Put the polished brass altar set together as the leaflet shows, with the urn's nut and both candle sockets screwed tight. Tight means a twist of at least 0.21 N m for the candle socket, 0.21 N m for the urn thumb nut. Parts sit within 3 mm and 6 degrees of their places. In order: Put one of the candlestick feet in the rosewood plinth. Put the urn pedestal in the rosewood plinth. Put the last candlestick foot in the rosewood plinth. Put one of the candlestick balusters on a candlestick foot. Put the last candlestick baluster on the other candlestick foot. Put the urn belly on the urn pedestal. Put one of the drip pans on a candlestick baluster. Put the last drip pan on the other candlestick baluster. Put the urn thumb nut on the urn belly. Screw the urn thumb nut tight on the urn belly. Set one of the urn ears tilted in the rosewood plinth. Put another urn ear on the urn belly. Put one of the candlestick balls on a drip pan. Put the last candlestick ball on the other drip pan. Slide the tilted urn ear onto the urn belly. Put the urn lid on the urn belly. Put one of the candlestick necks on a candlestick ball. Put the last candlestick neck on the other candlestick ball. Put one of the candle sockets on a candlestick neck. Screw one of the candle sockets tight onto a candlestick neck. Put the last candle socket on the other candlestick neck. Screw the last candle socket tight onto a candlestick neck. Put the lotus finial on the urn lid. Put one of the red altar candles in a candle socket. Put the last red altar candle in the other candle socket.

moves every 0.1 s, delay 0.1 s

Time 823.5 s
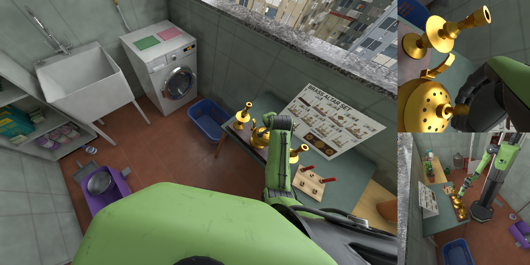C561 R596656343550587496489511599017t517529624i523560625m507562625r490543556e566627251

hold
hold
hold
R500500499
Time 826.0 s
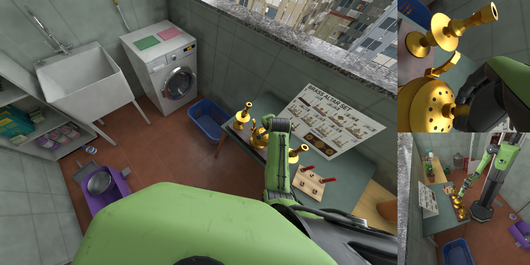C561 R597659342550587496488511599017t514529624i523559625m506563625r490543556e566628250

Rt500498500i500502500m500501500
Rt500498500i500503500m500502500
R500500499t500497500i499504500m500503500
Rt501493500i500510500m500507500r500499502
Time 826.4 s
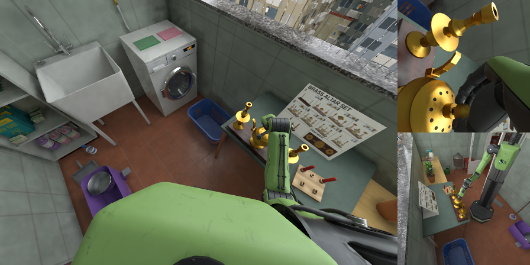C561 R596660342549587496488511599022t514527624i524562625m506566625r490543556e566628250

Rt501492500i500514499m500511499r500498506
Rt501494500i500511500r500497507
Ri500505500m500503500r500498506
Rr500499505
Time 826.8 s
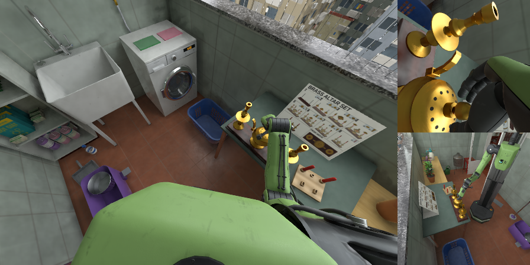C561 R596660342549587496488511599041t515519624i524575625m506576625r490540562e566628250

R500494501i500499500r500500503
R500484500
R502475500500503500500t500502500
R506470499500507501500t501510499i500496500m500496499r500500499
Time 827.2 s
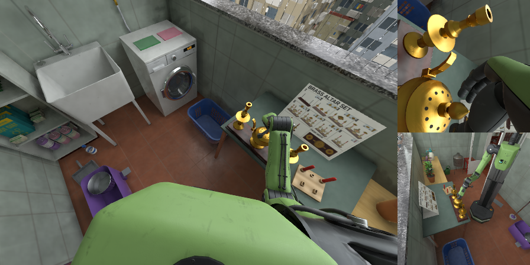C561 R597655342550587496489511599041t515518624i524575625m506575625r490540565e566628250

R513473497500511503500t500503500i500497500m500497500r500500501
R520483495500515504500t500508499i500496500m500495499r500501500
R524491494500517505500t501517495i499491498m500491497r500501498
R526495493500518504500t500498500i500500501m500500501r500500501
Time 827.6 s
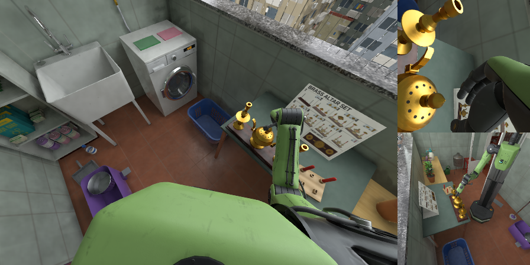C561 R602646340544589488506510599030t515526624i523571625m506570625r490540566e572625254

R526497493500518504500i500502500m500503501r500499501
R526498492500518504500t499488503i501505501
R527499492500518503500
R527500491500518503500
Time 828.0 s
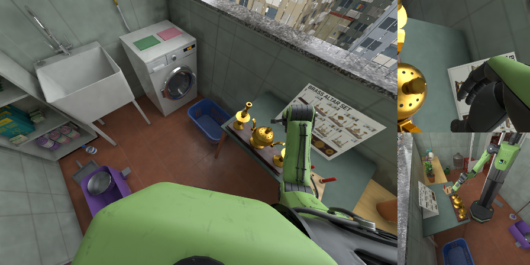C561 R613645337534591478531511594033t515523624i524571625m506571625r490540566e579621256

R527501491500518503500
R527501489500518502500
R527501489501518502500
R528502487501519501500
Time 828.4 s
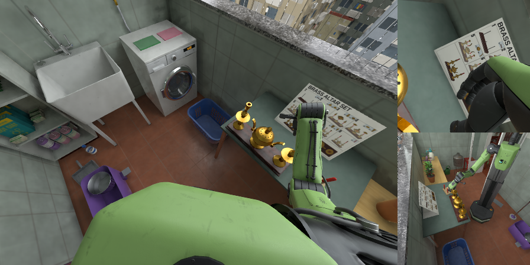C561 R624646332524593470554513583034t515522624i524571625m506572625r490540566e585617257

R528503486501519501500
R528504485502518500500
R528505484502518500500
R527506482502518499500
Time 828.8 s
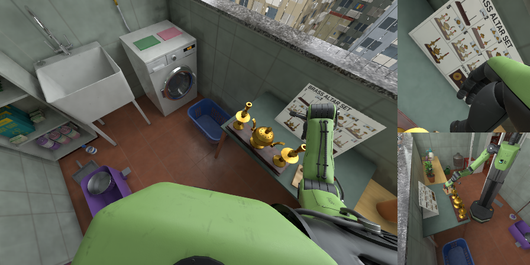C561 R635647327514594468574512566034t515522624i524571625m506572625r490540566e591613256

R528506481502518499500
R527507479503518498500
R527507477503518497500
R527509475503518497500
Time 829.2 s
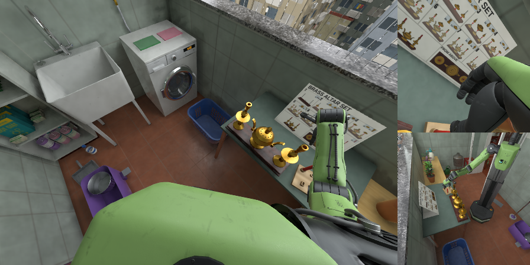C561 R646650319506595468589509544034t515522624i524571625m506572625r490540566e596610254

R527510474503518496500
R527511472503517496500
R527512471504517495500
R527512470504517495500
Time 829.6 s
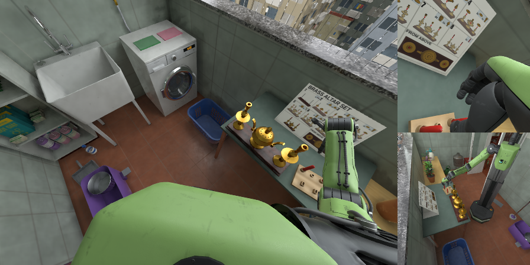C561 R657655308503596472598502520034t515522624i524571625m506572625r490540566e600608249

R527514469504517495500
R527515468504517495500
R528518466505517494500
R529520464506517494500
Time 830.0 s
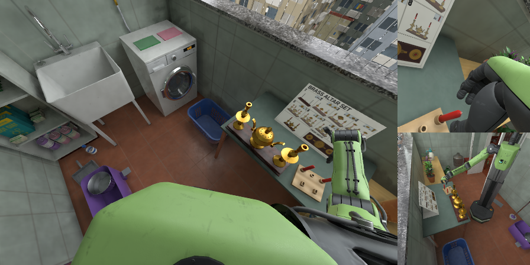C561 R669661295504597477600495495034t515522624i524571625m506572625r490540566e603606244

R527523465506513494500
R522525469505507495500
R515524477504500496500
R508519487502495498500
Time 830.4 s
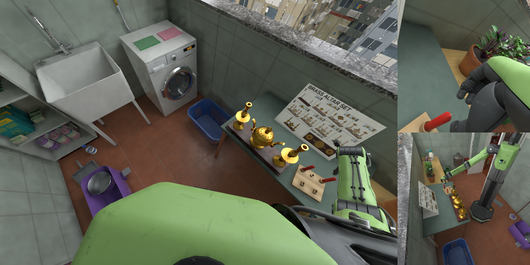C561 R679672282508598484597489479034t515522624i524571625m506572625r490540566e605605241

R502512494501494499500
R499505499
R499501500
hold
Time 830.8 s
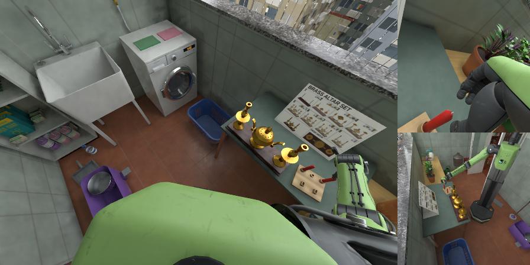C561 R681676280510598486598488485034t515522624i524571625m506572625r490540566e604606238

hold
R500503500500497500500
R500507501500494500500
R499509500500493500500
R499510500500493500500
R500510500500492500500
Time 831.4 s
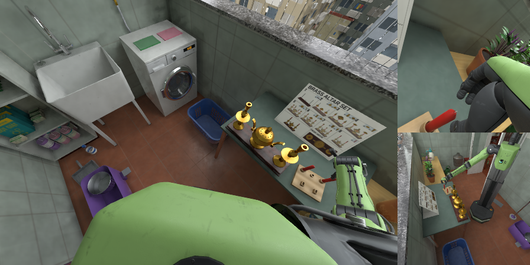C561 R681678280511598487599488491034t515522624i524571625m506572625r490540566e604606237

R500510500500492500500
R500510500500492500500
R499510500500492500500
R499510500501492500500
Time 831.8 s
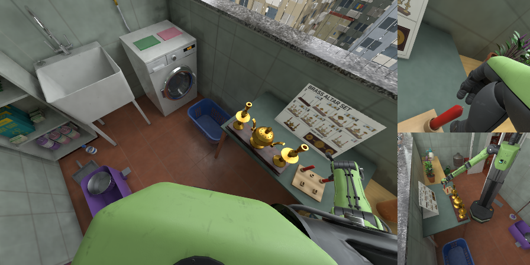C561 R681683280512598488599488503034t515522624i524571625m506572625r490540566e603607236

R500510499501493500500
R500509499500494500500
R500507500500495500500
R499504501500497500500
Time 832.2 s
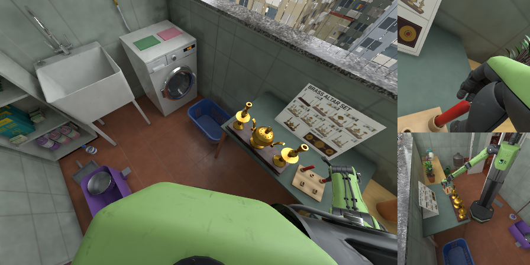C561 R681687280514599489598488513034t515522624i524571625m506572625r490540566e602608236

hold
R500500500
Rt500505500i500496500m500496500
Rt500506500i500495500
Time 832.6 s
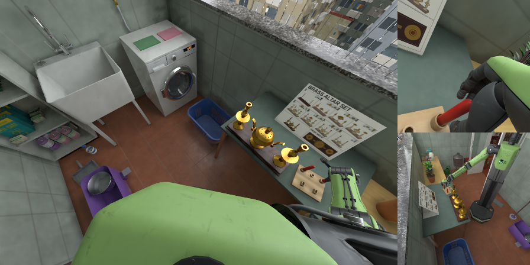C561 R681688280514599490598488516034t515522624i524571625m506572625r490540566e602609236

Rt500506500i500495500m500496500
Rt500505500i500495500m500495500
Rt500505500i500495500
Rt500504500i500495500m500496500
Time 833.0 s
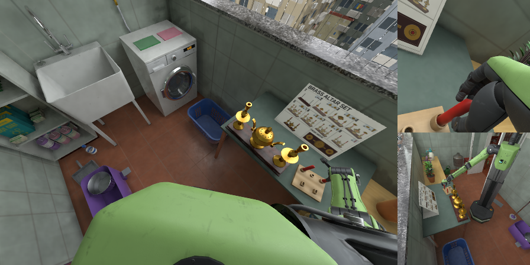C561 R681688280514599490598488515023t515528625i524566625m506567625r490540566e602609236

Rt500504500i500495500m500495500
Rt500505500i500495500
Rt500505500i500494500m500495500
Rt500500499i500499500m500495500
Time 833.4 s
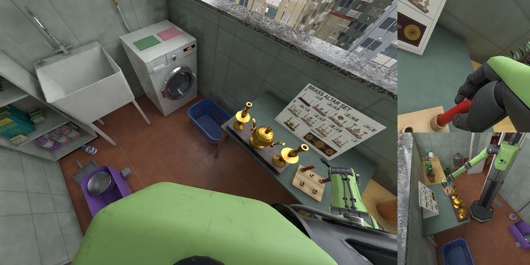C561 R681688280514599490598488515013t515533625i524561626m506561625r490540566e602609236

Rt500504499i499497499m500499500
Rt501510497i499496498m500498498r500501498
Rt501515496i499494498m500497498r500500497
Rt501511497i499495498m500497498
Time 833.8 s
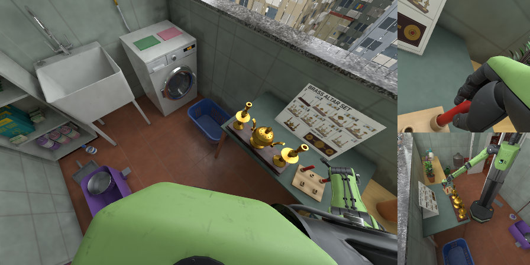C561 R681688280514599490598488515011t515533625i524559626m506560626r490540566e602609236

Rr500500497
Ri498494498m500496498r500500497
R500497500500502500500
R500494500500504500500r500500497
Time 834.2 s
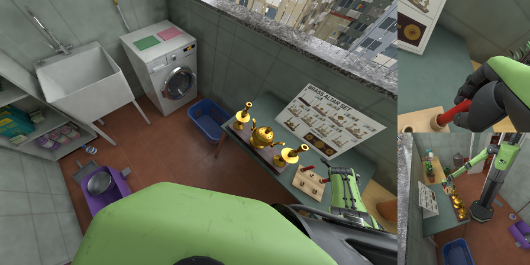C561 R681688280514599490598488515010t515534624i524559626m506560625r490540561e602609236

R500491500500506500500
R500490500500507500500
R500489500500507500500r500501498
R500489501500507500500
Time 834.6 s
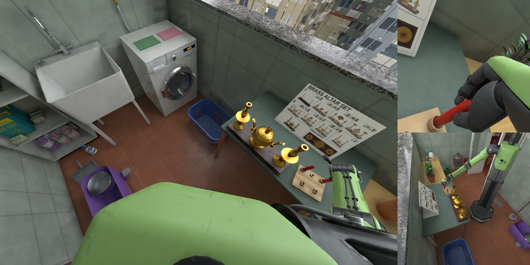C561 R681685280513599489599488506010t515534625i524559626m506560625r490540559e602608236

R500489500500507500500
R500489501500508500500t502510497r500501498
R500489500500508500500
R500489501500508500500
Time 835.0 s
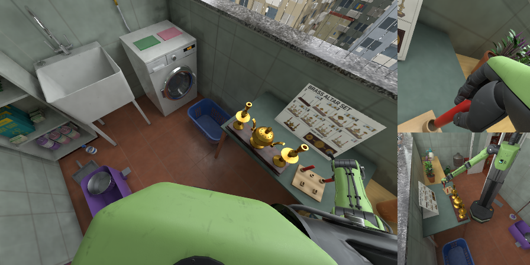C561 R681680280511599487599488495010t515534624i524559626m506560625r490542557e603607236

R500490500499507500500
R500491500500506500500
R499495500500504500500
hold
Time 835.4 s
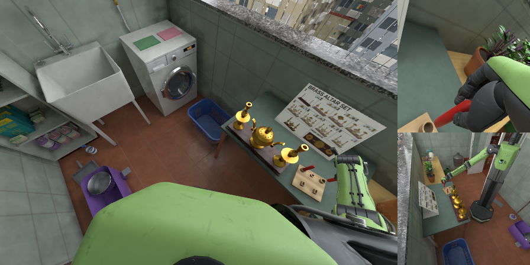C561 R681676280510599486598488486010t515534624i524560626m506560625r490542556e604606238

hold
R500500500
R500498500
R499492502500503500500
R496485505500506500500
R489478514500505500500
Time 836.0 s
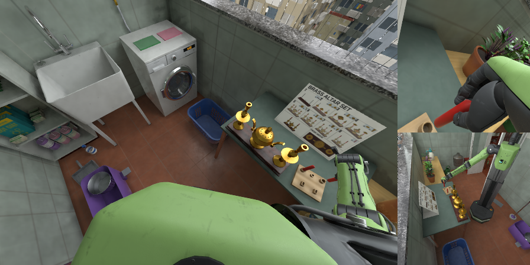C561 R681675280510598486598488484010t515534624i524560626m506560625r490542556e604606238

R481474522499501500500
R473473528499495500500
R468474531499490500500t501511496i499493498m500495498r500501500
R466475533500487501500t501513496
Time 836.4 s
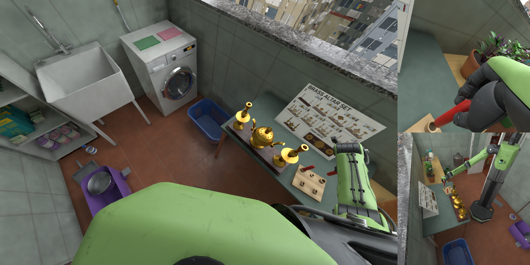C561 R673665288510598485598487483010t515534624i524560626m506560625r490542556e604606238

R465476534500485501500i499492498
R464477534500483501500t502513496
R463478534501483501500
R463478534501482501500
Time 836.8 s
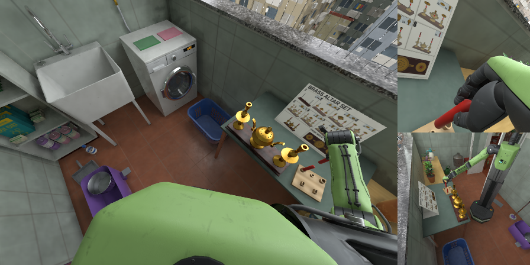C561 R659654302512599488599488504010t515534624i524559626m506560625r490543556e603608236

R463479533500482501500
R463480533500482501500
R463481533500482501500
R463481533501481501500
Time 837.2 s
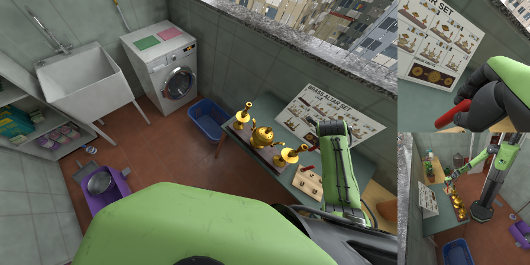C561 R644645316513599492595490529010t515534624i525559626m506560625r490543556e599611240

R462482532501481501500
R462482531500482501500
R462482531500482501500
R461482532501481501500
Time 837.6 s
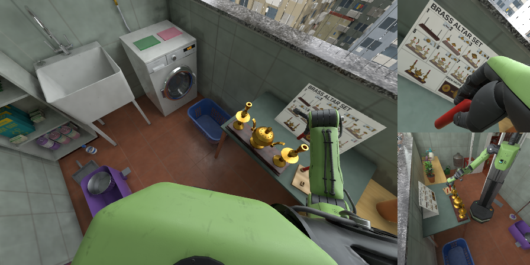C561 R629637329514599496584491554010t515534624i525559626m506560625r490543556e593615247

R460483533501481501500
R460483533500482501500
R459483532500482501500
R459484532500482500500
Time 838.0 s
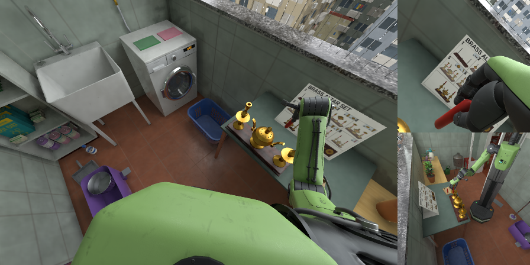C561 R613630342514599500567491574010t515535624i525559626m506560625r490543556e584617258

R458485532501482500500
R458486533501482500500
R458487533500482500500
R457488533500482500500
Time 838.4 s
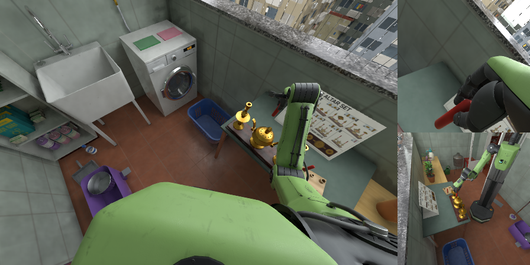C561 R596624356513599504545491589010t515535624i525559626m506560625r490543556e572618271

R457490532500483500500
R460494530500485501500
R465499526500487500500
R474507519500490500500
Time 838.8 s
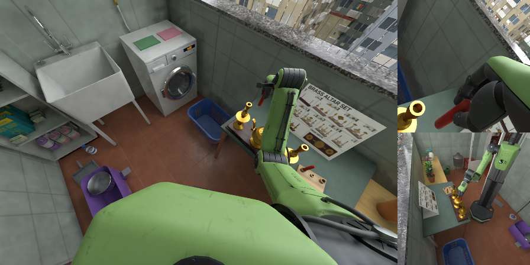C561 R579620369512599506522491597010t515535624i525559626m506560625r490543556e560614282

R484513511500494500500
R492511505
hold
hold
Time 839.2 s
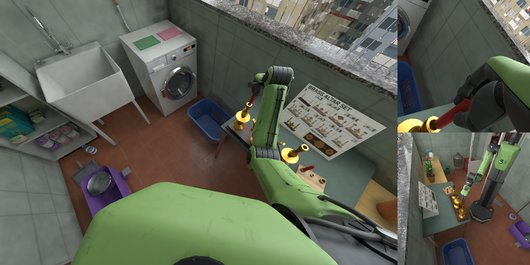C561 R571623375511599507512492599010t515535624i525559626m506560625r490543556e555613285

Rt503513496i498492497
hold
R500501499501501501500
R500503499502502501500
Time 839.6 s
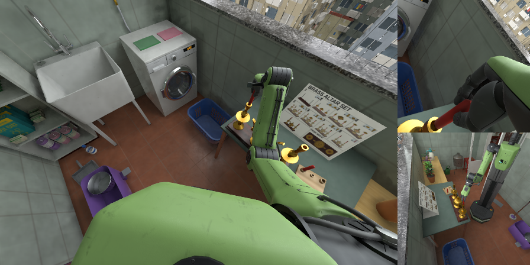C561 R571624375511599507512492599010t515534624i524559626m506560625r490543556e555613285

R500503499502502502500
R500503499501502501500
R500503499501501501500
R500504500
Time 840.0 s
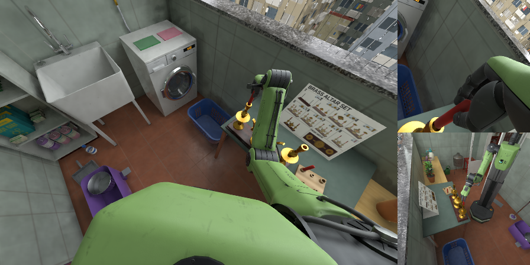C561 R571625375509599509515490598010t515534624i524559626m506560625r490543556e554615283

R500504500
R500505500
R500506500
R500506500
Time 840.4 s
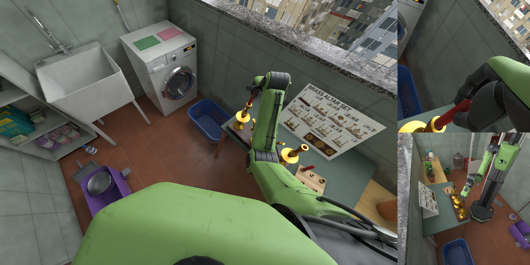C561 R571627375509599510515489598010t515534624i524559626m506560625r490543556e554615282

hold
hold
hold
R500503500
